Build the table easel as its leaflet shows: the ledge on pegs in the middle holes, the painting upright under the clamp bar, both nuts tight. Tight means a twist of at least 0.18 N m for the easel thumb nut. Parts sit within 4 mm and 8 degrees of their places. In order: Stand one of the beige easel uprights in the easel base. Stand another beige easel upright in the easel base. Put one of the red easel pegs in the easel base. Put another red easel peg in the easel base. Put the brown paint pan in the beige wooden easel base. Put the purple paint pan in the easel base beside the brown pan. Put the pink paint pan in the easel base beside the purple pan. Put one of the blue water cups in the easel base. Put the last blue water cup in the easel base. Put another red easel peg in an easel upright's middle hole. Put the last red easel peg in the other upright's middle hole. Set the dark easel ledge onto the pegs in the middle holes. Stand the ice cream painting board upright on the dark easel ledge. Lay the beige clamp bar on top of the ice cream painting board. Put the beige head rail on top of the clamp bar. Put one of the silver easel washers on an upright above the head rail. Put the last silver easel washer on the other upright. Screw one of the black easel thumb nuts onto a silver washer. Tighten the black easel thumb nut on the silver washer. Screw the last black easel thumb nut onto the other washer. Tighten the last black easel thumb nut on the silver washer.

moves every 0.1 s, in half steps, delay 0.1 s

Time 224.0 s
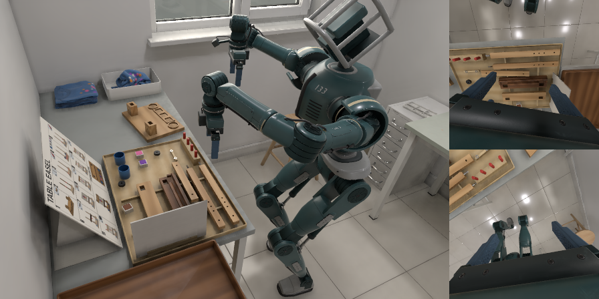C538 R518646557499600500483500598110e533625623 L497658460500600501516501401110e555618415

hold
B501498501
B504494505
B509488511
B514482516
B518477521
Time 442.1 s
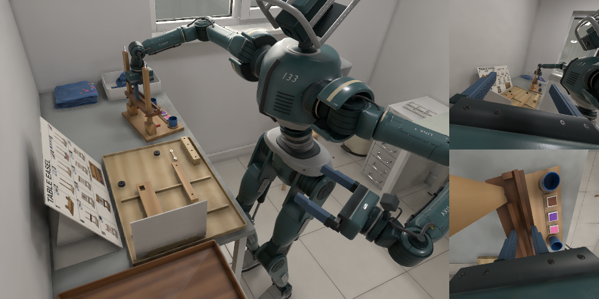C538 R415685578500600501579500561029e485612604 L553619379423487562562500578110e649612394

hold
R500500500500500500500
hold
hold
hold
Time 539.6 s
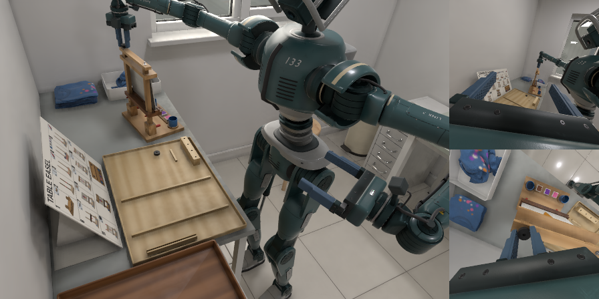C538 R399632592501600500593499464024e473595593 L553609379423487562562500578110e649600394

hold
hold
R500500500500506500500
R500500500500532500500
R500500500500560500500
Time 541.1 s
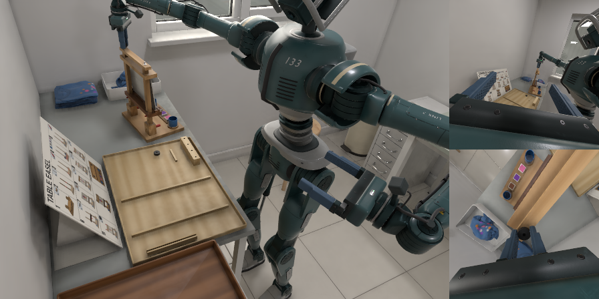C538 R401632592501600499481499402024e473596593 L553609379423487562562500578110e649600394

R502500500502576500500
R502500500502576500500
R500500500500574500500
R500500500500574498500
R500500500500574498500
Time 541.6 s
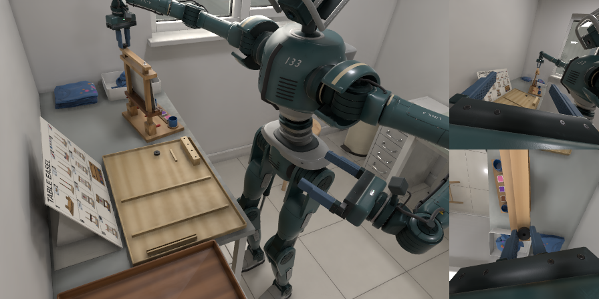C538 R401632592500600499423499436024e473597593 L553609379423487562562500578110e649600394

R502500500500574500500
R502500500500574500500
R502500500500576500500
R500500500500576500500
R500500500500574500500
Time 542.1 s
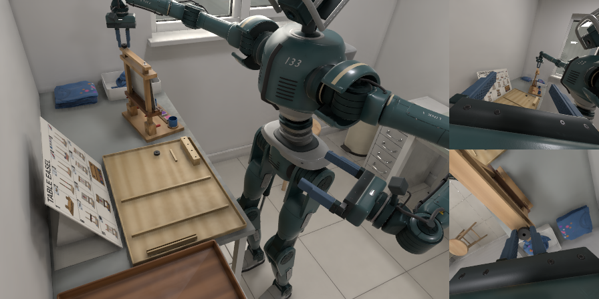C538 R402632591499600499400499499024e473597593 L553609379423487562562500578110e649600394

R500500500500574498500
R500500500500574498500
R500500500500576500500
R500500500500574500500
R500500500500568500500
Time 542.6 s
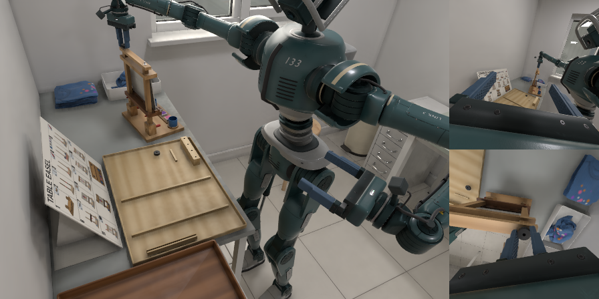C538 R401632590499600499421500562024e473598593 L553609379423487562562500578110e649600394

R500500500500542500500
hold
hold
R500500500500500500514
hold
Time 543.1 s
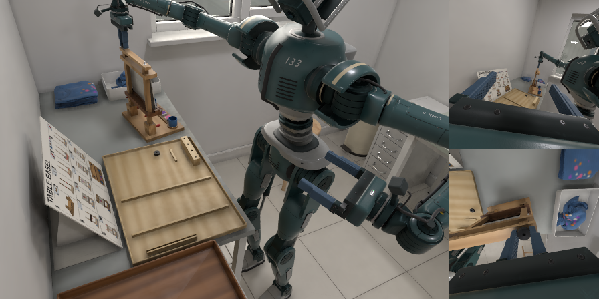C538 R401632590499600499439500579024e473598593 L553609379423487562562500578110e649600394

hold
hold
hold
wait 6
R500500500500494500500
R500500500500472500500
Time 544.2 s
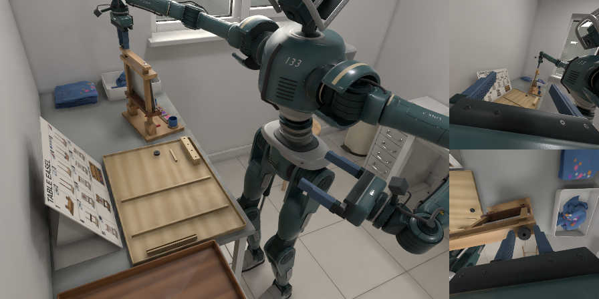C538 R401632590499600499439500579038e473598593 L553609379423487562562500578110e649600394

R500500500500448500500
R500500500500438500500
R500500500500436500500
R500500500500436500500
R500500500500436500500
